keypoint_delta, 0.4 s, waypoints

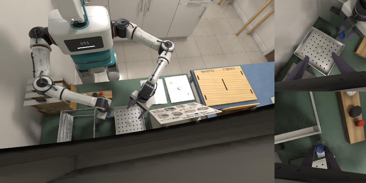R -146 975 223, 1 100 1, 28 -2 96, 35. L 44 863 211, -23 94 -26, -75 0 66, 90. Base. Camera 1056, 7 92 39, 100 -8 0

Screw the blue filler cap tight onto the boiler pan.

R500500500495500483505500517 L500500500 B500500500
